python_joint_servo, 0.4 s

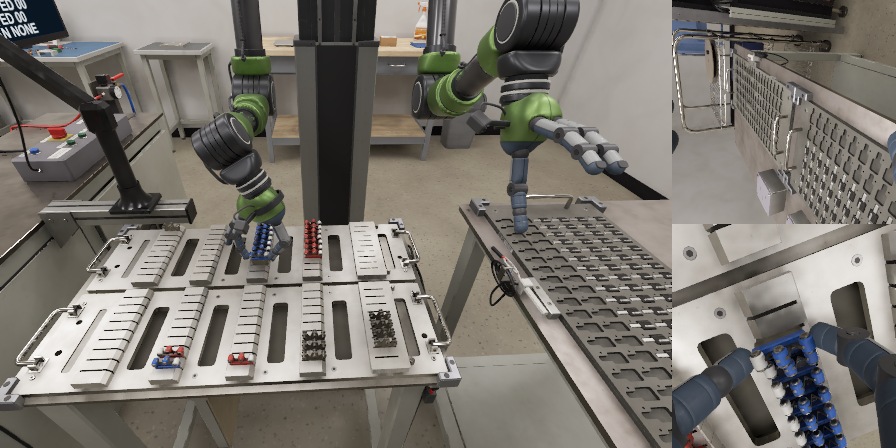R joints 1 0 100 30 -89 105, 480 -191 59, 0 -15 -99, -25 -96 14, 59, tips 0 -27 145, 12 24 150, -12 74 147. L joints 0 14 113 0 -106 0, 671 221 303, 88 0 -47, -47 0 -88, 126, tips 0 75 145, 12 -74 147, -12 -74 147. Torso joints 694. Base. Camera 987 -71 512, -79 6 -61, 6 100 2
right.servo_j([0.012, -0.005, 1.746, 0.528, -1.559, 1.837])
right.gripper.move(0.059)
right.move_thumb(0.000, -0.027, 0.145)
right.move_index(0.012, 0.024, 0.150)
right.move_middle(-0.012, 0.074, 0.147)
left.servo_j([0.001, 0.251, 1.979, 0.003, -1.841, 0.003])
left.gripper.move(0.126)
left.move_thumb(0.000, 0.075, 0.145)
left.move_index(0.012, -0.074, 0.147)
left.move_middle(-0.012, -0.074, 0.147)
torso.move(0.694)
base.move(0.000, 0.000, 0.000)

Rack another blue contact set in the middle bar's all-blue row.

right.servo_j([0.013, -0.006, 1.736, 0.528, -1.549, 1.831])
right.gripper.move(0.044)
right.move_thumb(0.000, -0.024, 0.145)
right.move_index(0.012, 0.020, 0.150)
